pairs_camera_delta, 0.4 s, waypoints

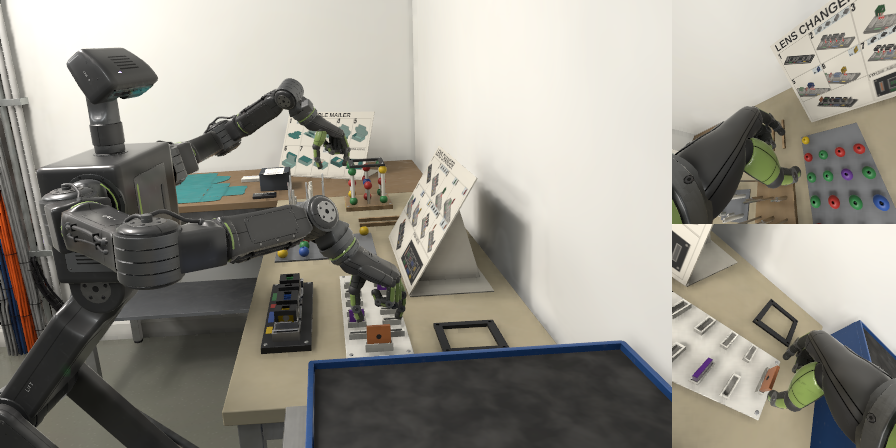R 79 164 1089, 6 95 30, 100 -6 1, 36, tips 15 11 124, 15 82 125, 6 43 74, -10 40 66, -21 39 60. L -10 -169 1654, 6 96 28, -94 14 -30, 37, tips 15 -11 124, 15 -82 125, 7 -44 74, -10 -40 66, -22 -39 59. Base. Camera 558, -6 -95 -29

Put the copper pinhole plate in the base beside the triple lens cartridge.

R: position x=+0 y=+33 z=+10 thumb thumb_x=+0 thumb_y=-1 thumb_z=+0 middle middle_x=+0 middle_y=+0 middle_z=+0 ring ring_x=+0 ring_y=+0 ring_z=+0 little little_x=+0 little_y=+0 little_z=+0 | L: position x=+0 y=+0 z=+0 grip=+1 thumb thumb_x=+0 thumb_y=+0 thumb_z=+0 middle middle_x=+0 middle_y=+0 middle_z=+0 ring ring_x=+0 ring_y=+0 ring_z=-1 little little_x=+0 little_y=+0 little_z=-1 | base forward=+0 left=+0 turn_left=+0.0
